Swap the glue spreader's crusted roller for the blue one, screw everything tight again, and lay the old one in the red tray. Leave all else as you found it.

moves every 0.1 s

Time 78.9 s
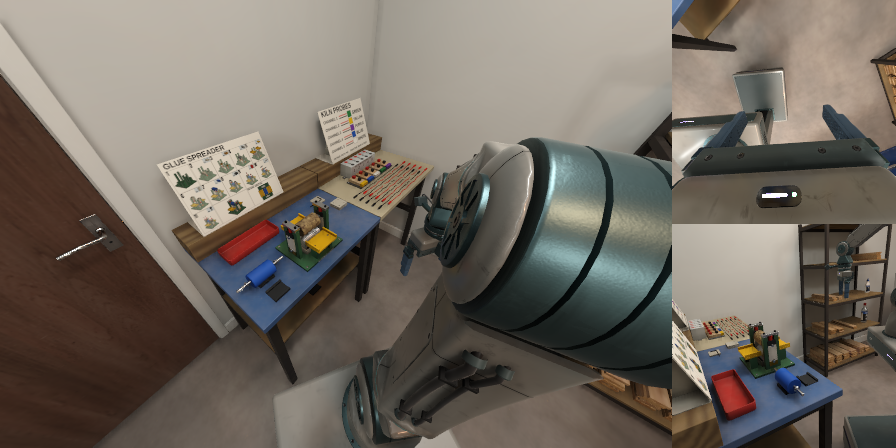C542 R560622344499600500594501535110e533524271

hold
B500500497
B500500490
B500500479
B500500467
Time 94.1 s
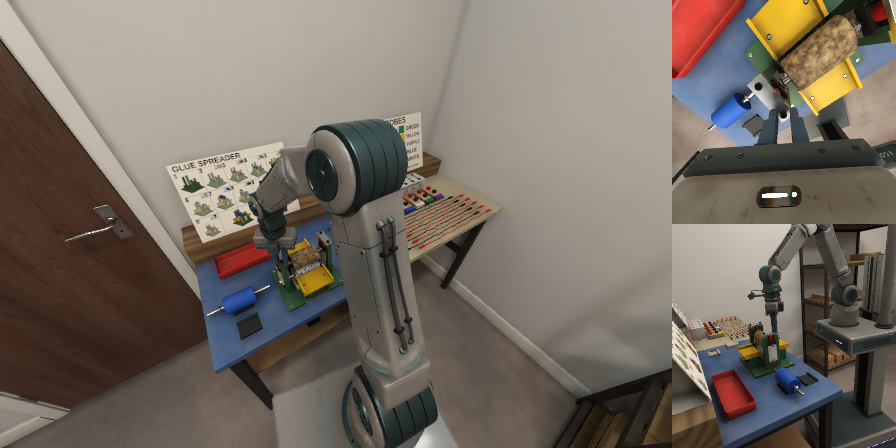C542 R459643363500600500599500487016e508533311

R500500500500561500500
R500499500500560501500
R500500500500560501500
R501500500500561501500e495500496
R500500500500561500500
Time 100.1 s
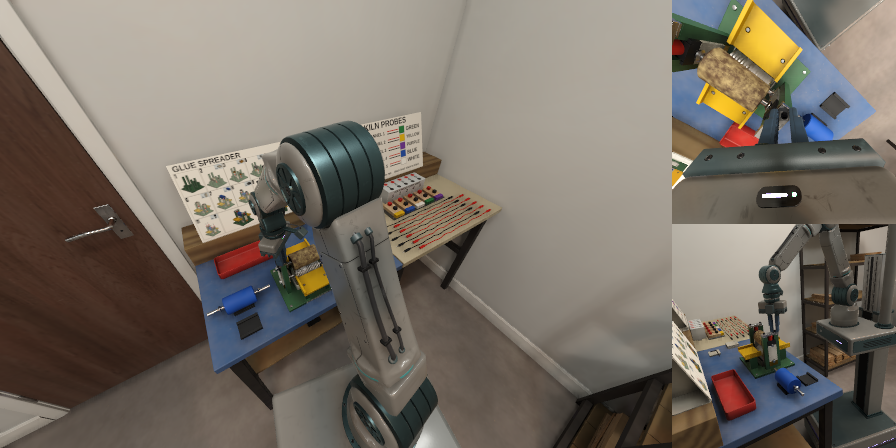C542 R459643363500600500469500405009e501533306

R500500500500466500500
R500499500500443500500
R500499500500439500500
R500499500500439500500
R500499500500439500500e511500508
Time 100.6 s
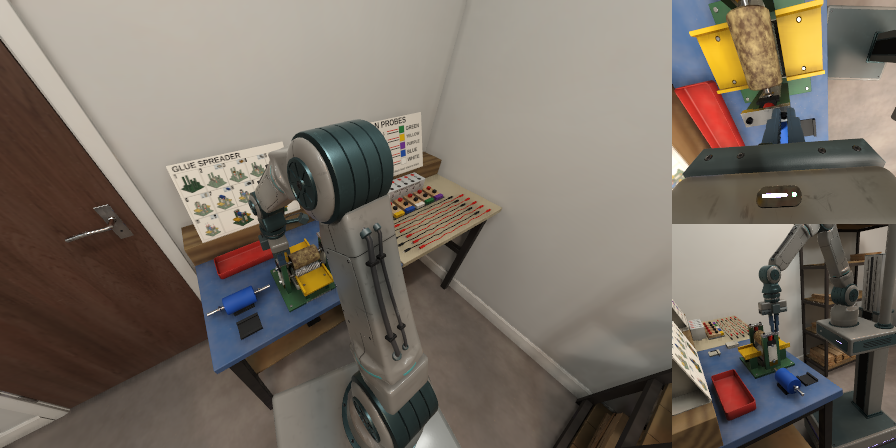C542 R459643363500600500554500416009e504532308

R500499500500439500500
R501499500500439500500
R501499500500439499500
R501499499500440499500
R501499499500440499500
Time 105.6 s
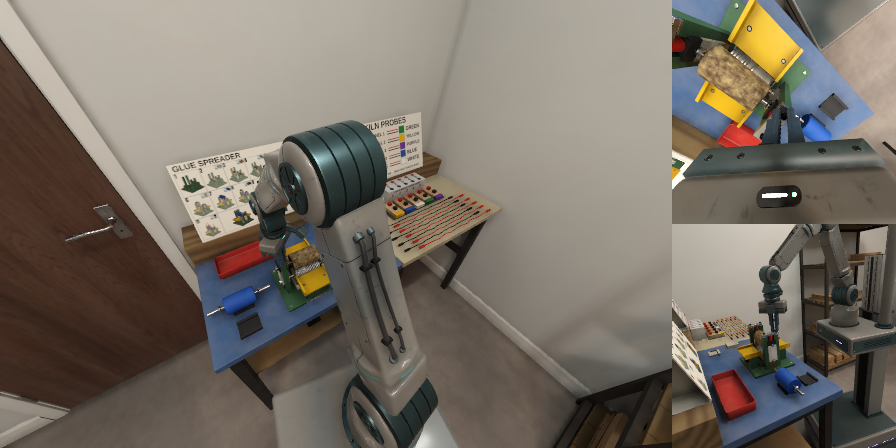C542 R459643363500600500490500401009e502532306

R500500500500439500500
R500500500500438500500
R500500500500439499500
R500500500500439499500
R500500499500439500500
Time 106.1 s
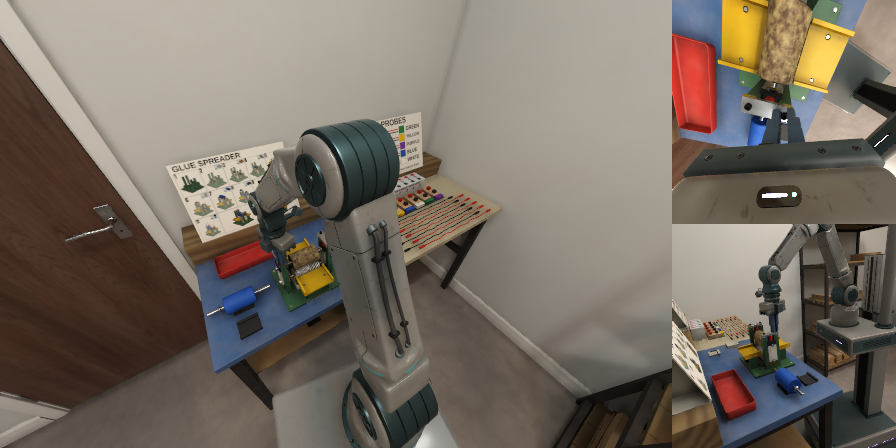C542 R459643363500600500586500448009e506533310

R500500499500439500500
R501500499500440499500
R501500499500440499500e511502509
R501500499500439499500
R501500499500439499500
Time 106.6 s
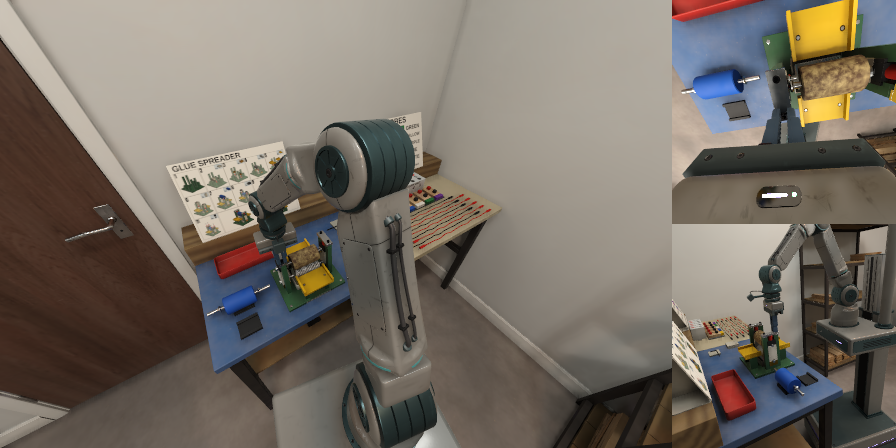C542 R459643363499600500584500555009e511533313

R501500499500439499500
R502500499500439499500
R502500499500439499500
R502500500500440499500
R502500500500440499500
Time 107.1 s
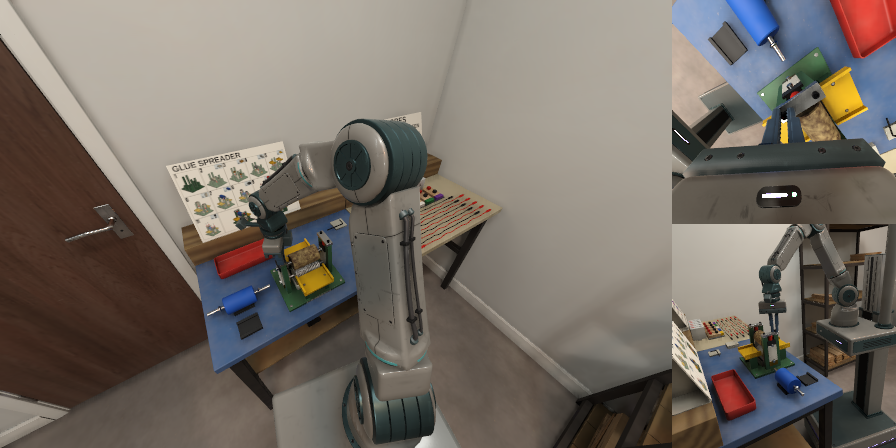C542 R459643363499600500487500599009e517534318

R502500500500439499500e514506514
R501500500500439499500
R501500501500440499500
R501500501501440499500
R501499501501439500500
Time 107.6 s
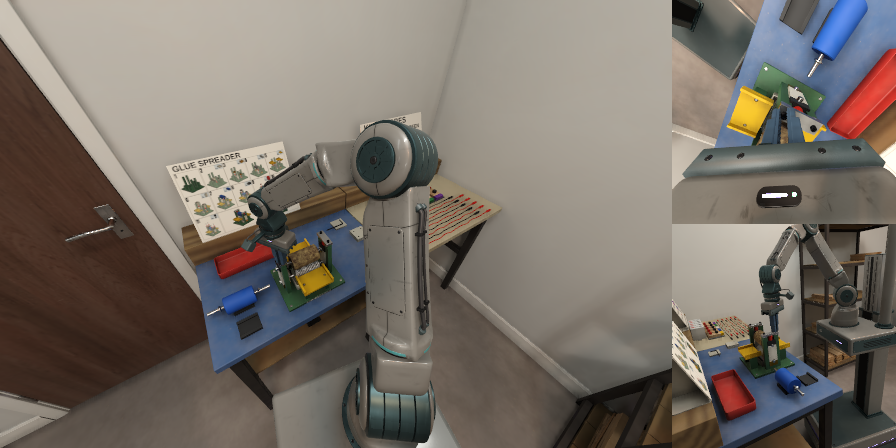C542 R459643363500600500405500531009e524538325

R501498501500443500500e518510516
R501498501500464500500
hold
R500500500
hold
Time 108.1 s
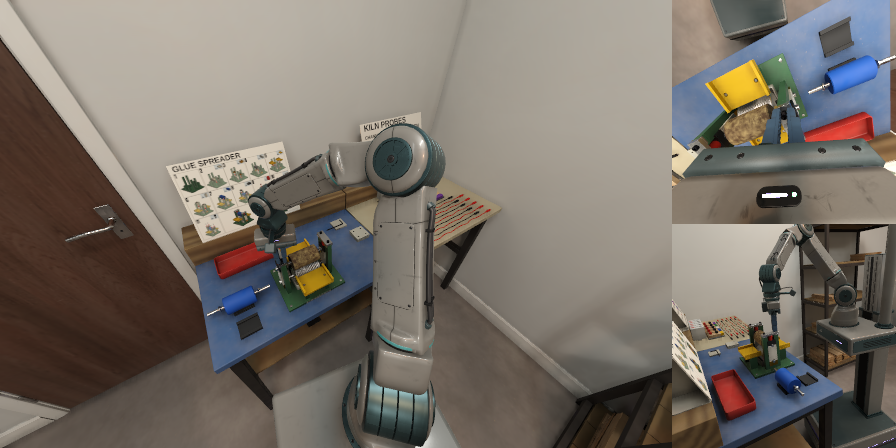C542 R459642363500600500403500477009e529541330

R500500500500500500514
R500500500500500500507
R500499500500504500500
R500493501500523500500
R499488502500544500500
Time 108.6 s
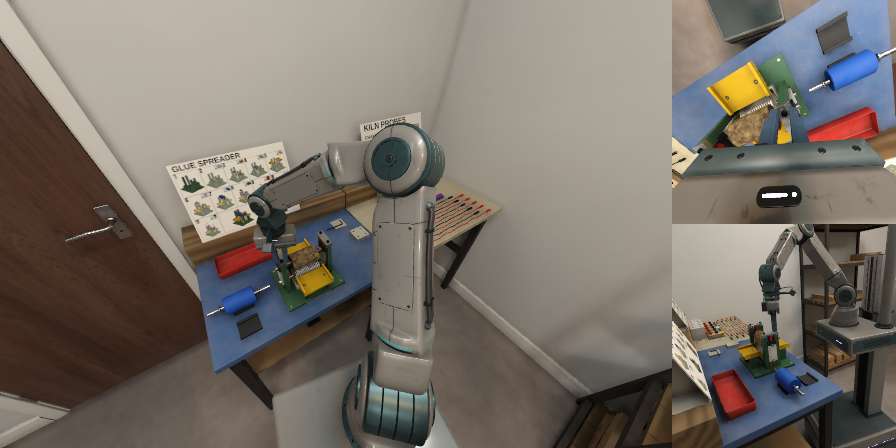C542 R459641363500600500400500491016e527539328

R498490502500554500500
R497496504500556500500
R497500506500557501500
R497500506500557501500
R497500505500557500500
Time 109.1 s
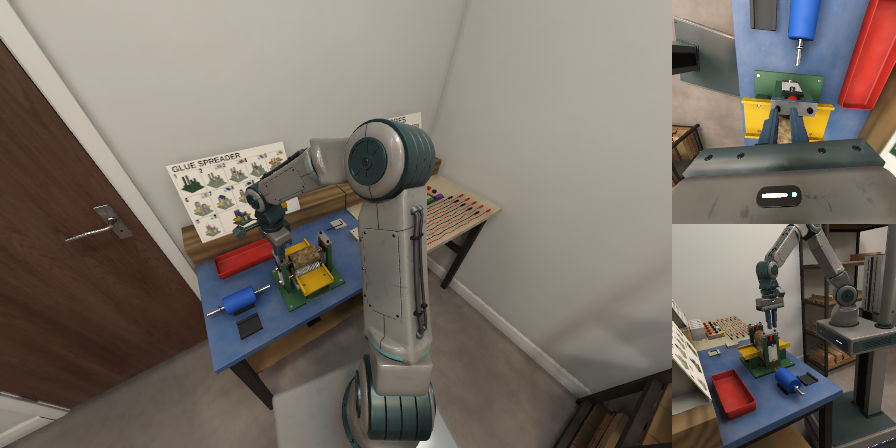C542 R457639366500600500441500581016e519536321

R497499505500557500500
R497500505500558500500
R497500505500558501500
R497500505500557501500
R497500505500557500500e491501498
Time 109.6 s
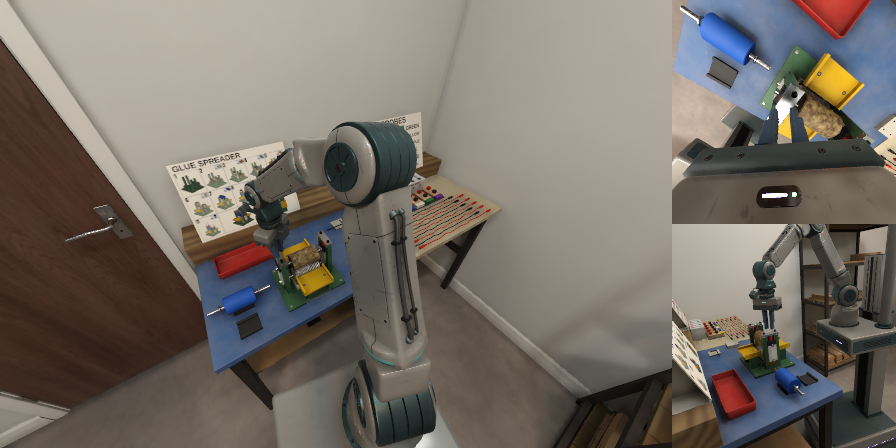C542 R456639368500600500542500591016e512535318

R497500505500557500500
R497500505500557501500
R497500505500557501500
R497500505500557500500
R497500505500557500500
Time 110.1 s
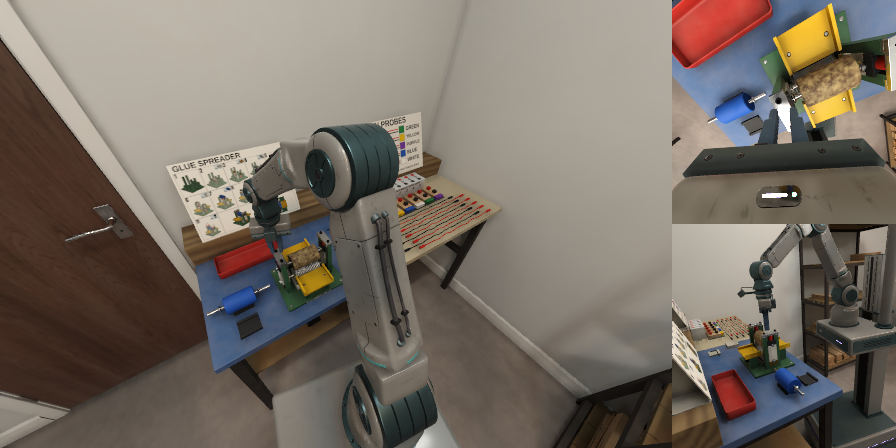C542 R454639371500600500600500508016e506535316

R497500505500557501500
R497500505500558501500
R497501505500558500500
R497503504500557500500
R498505503500556501500
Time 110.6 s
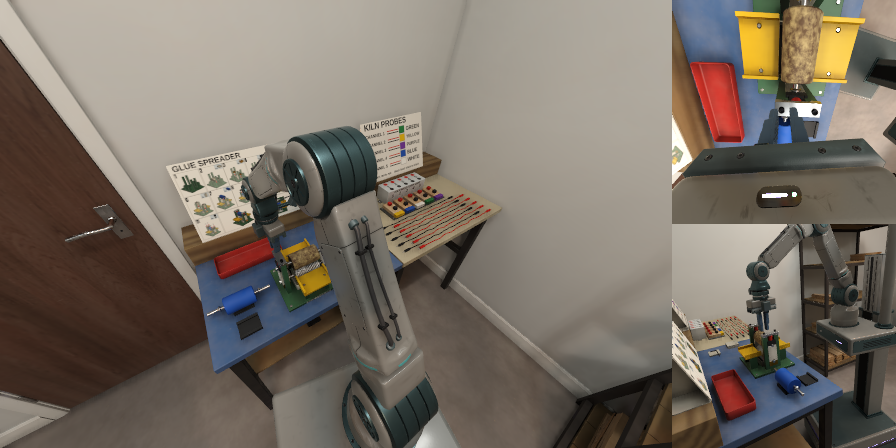C542 R452639374500600500556500417016e500536314

R500509502500550501500
R500511501500540500500
R500507500500523500500
R500502500
R500500500500501500500
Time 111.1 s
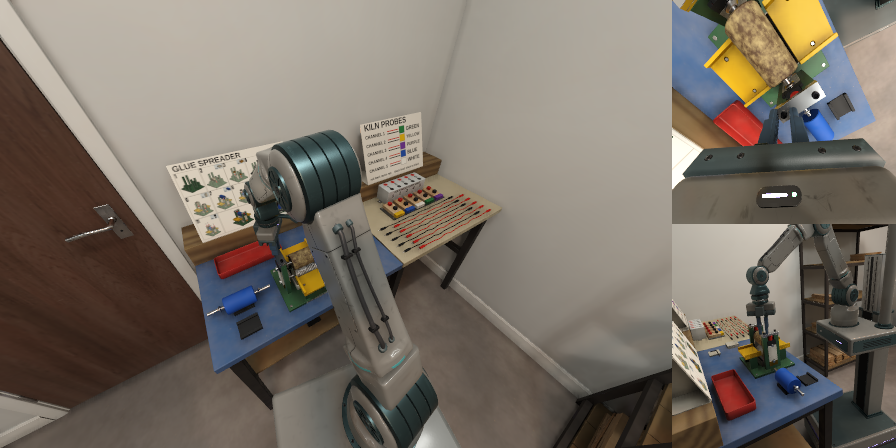C542 R452643374500600500500500400016e496537314

hold
hold
R501500500500500500484
hold
hold
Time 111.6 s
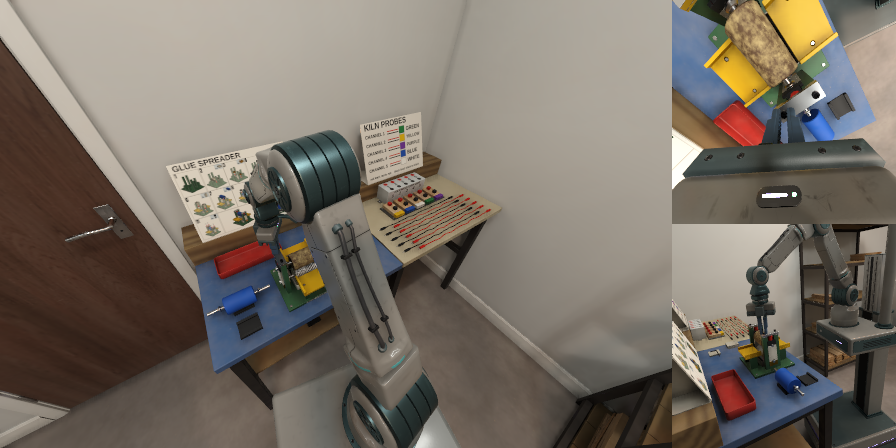C542 R452643374500600500500500400008e496538314

hold
R500500500500496500500
R500500500500475500500
R500500500501452500500e511500508
R500500500500441500500
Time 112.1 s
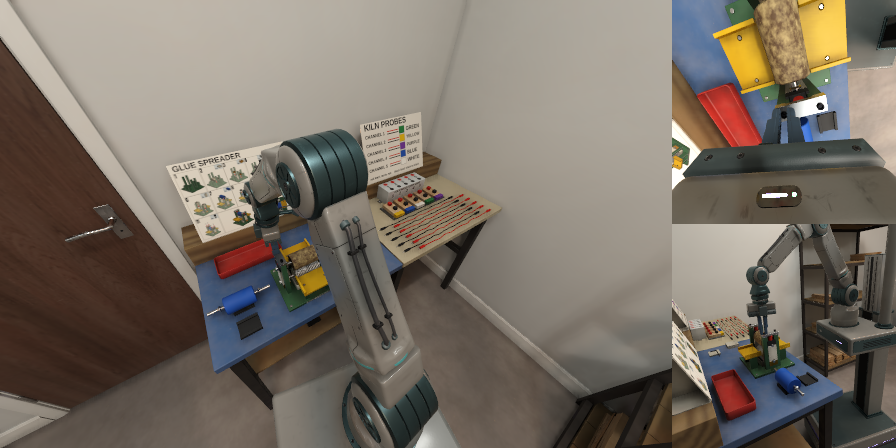C542 R452643374500600500545500411008e498537315

R500500500500440499500
R501500500500440499500
R501500500500439499500
R501500499500439500500
R501500499500439499500
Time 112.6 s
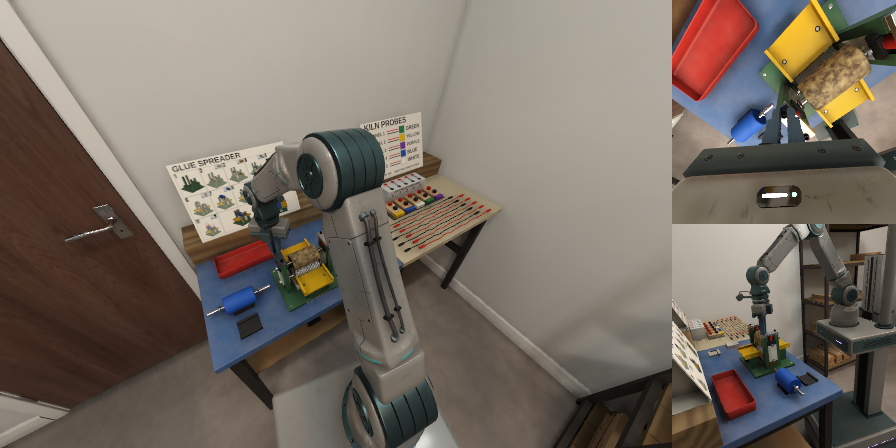C542 R452643374499600501600501502008e504538319

R501500499500439499500
R501500499499440499500e514504512
R501500499499440499500
R502500499500439499500
R502500500500439499500
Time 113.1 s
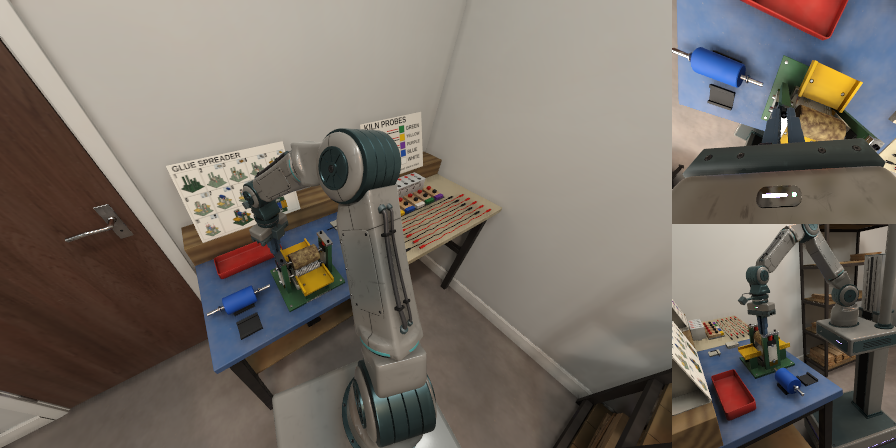C542 R452643374499600500541500591008e511539325

R502500500500440499500
R502500500500440499500
R502500500500439499500e515507514
R502500500500439499500
R502500500500440499500
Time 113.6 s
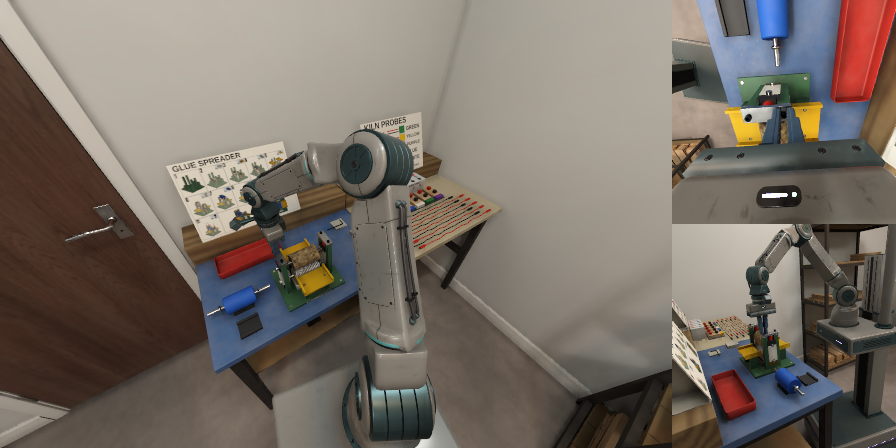C542 R452643374500600500436500577008e518543332

R502500501500440499500
R501500501500439499500
R501500501500439500500e517514517
R501500501500444500500
R501500501501465500500
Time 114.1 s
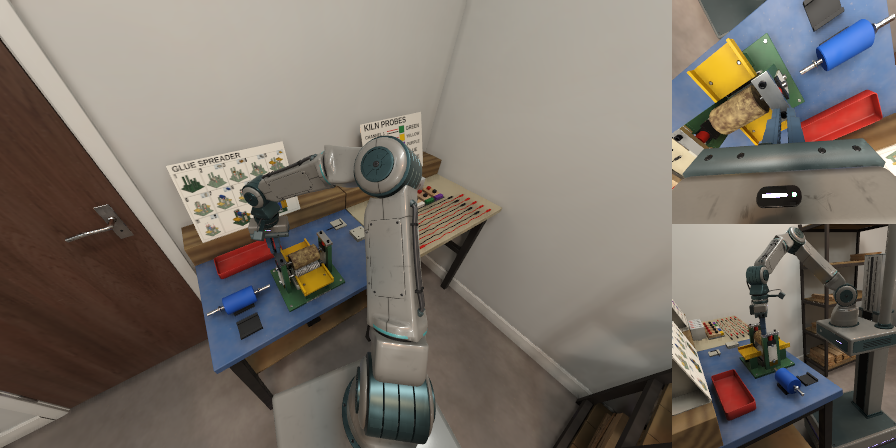C542 R452643374500600499402500482008e525549340

R501500501501487500500
hold
R501500501500500500500
hold
hold
R501500501500526500514
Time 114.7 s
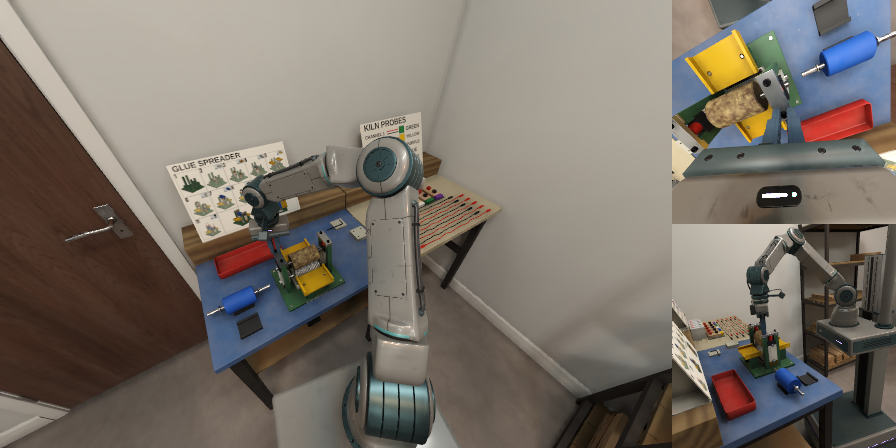C542 R452643374500600500402500480008e526550341

R501500501500551500508
R501500501500561500500
R500500500500561500500
R500500500500561500500e486490487
R499499500500561501500
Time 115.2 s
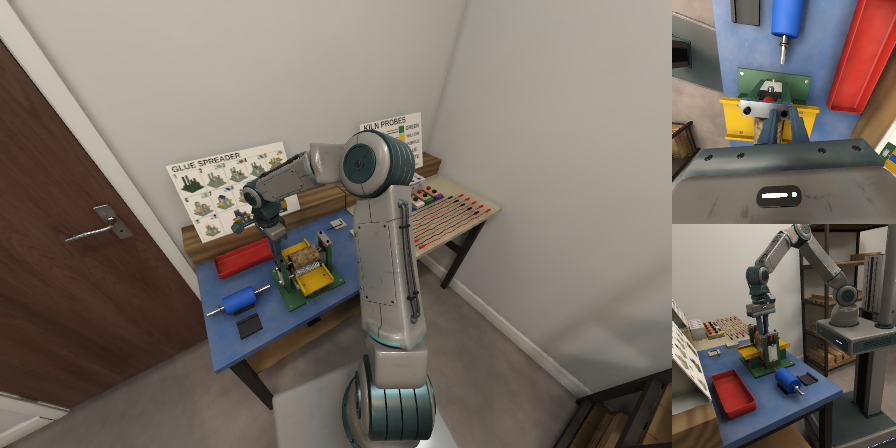C542 R452643374500600500439500579016e519544333

R500499500500561501500
R500500499500561500500
R500500500500560500500
R500500500500560500500
R500500500500561501500
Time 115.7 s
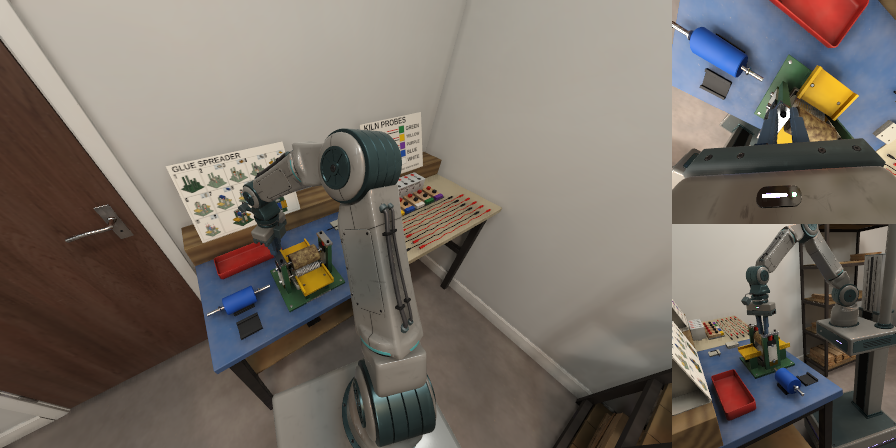C542 R452643374500600500545500589016e511540326

R500500500500561501500
R501500500500561500500
R500500500500560500500e491498492
R500500500500560501500
R500500500500561501500
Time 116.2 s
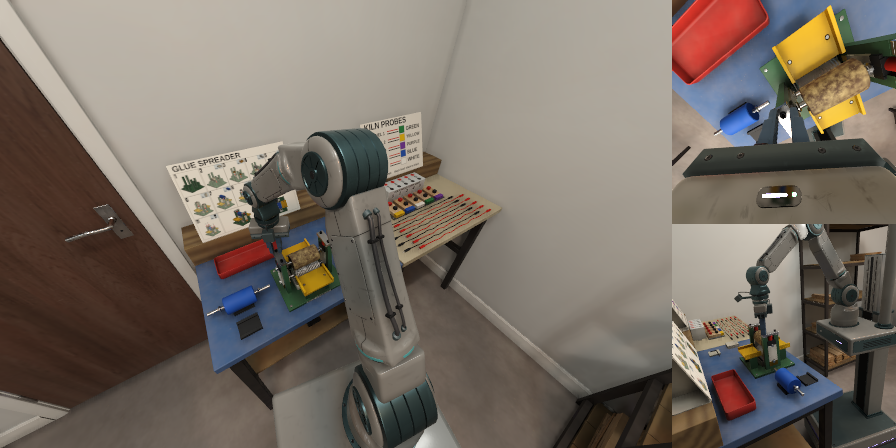C542 R452643374500600500600500498016e505538321

R500499500500561501500
R500500500500561500500
R501500500500560500500
R500500500500560501500
R500500500500561501500
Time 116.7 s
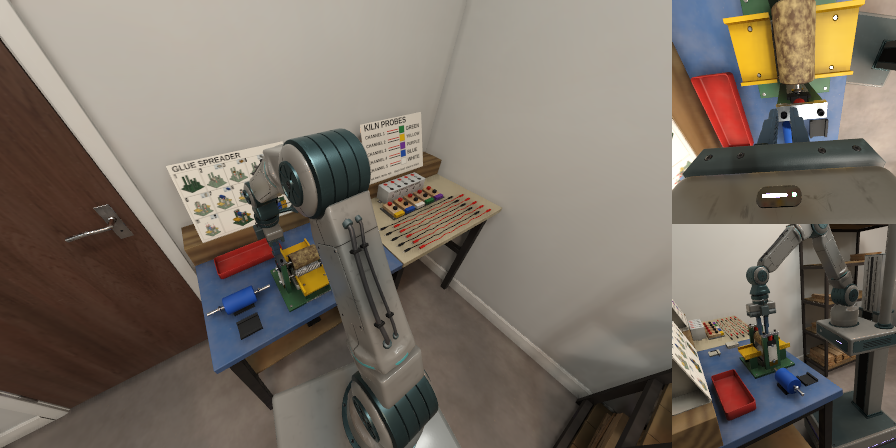C542 R452643374500600500542500409016e499537316

R500500500500561500500
R500500500500560500500
R500500499500552500484
R501500499500511500500
R501500500500466500500e509499507
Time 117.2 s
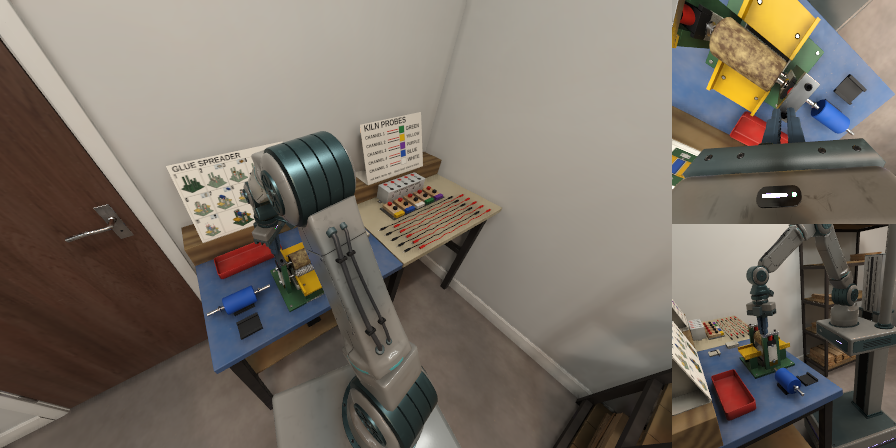C542 R452643374500600500480500402008e494538312

R501500500500444500500
R500500500500439500500
R500500500500438499500
R500500500500439499500
R501500500500440500500
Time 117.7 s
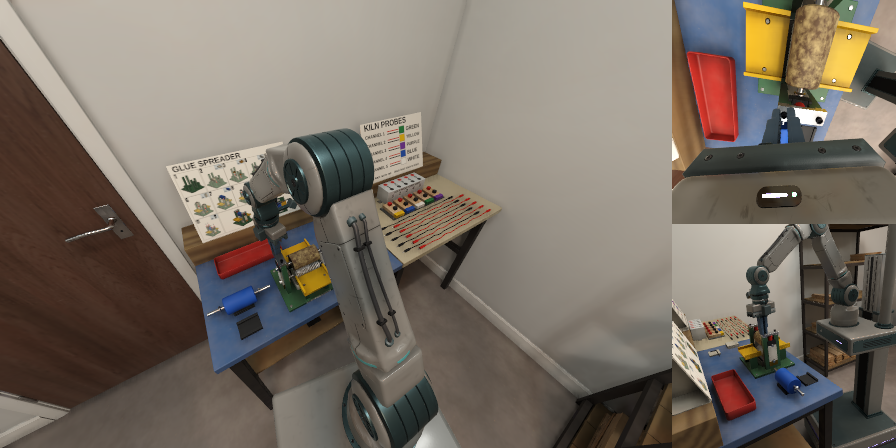C542 R452643374500600500579500439008e500538317

R501500500500439500500
R501500499500439499500
R501500499500439499500
R501500499500440499500e514504511
R501500499500440499500
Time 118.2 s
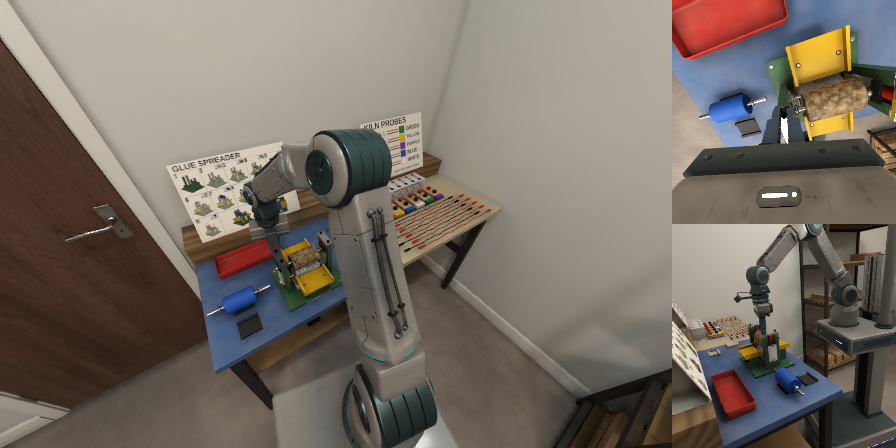C542 R452643374499600500590500545008e507538321

R501500499500439499500
R502500500500439499500
R502500500500439499500
R502500500500439498500
R502500500500440498500
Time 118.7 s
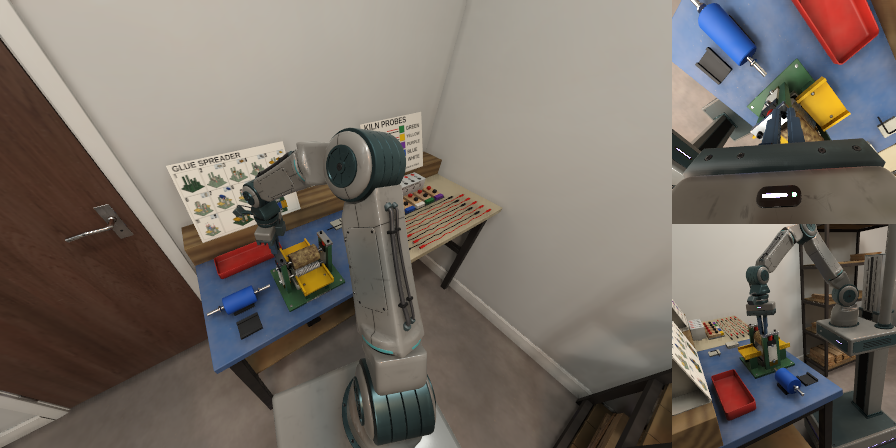C542 R452642374500600500498500600008e513540327

R502500500500440499500e515507515
R502500500500439500500
R502500500500439499500
R502500501500440499500
R501500501500440499500
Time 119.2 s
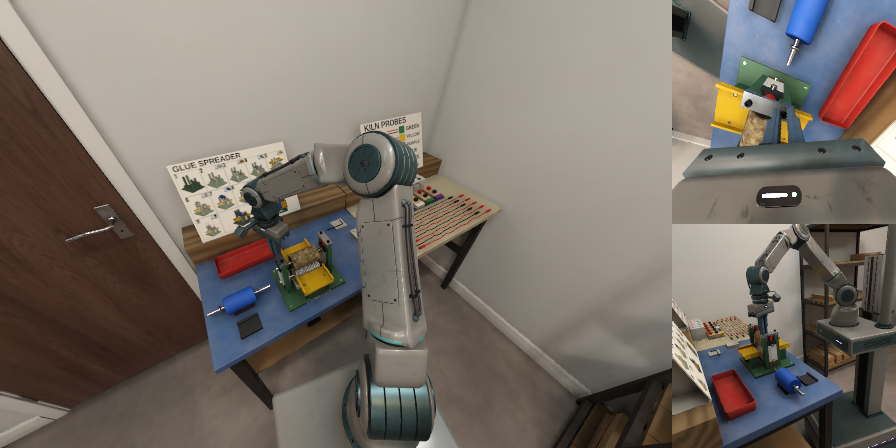C542 R452643374500600500409500542008e521545335

R501500501500439500500
R501500501500443500500e516514516
R501500501501464500500
hold
hold
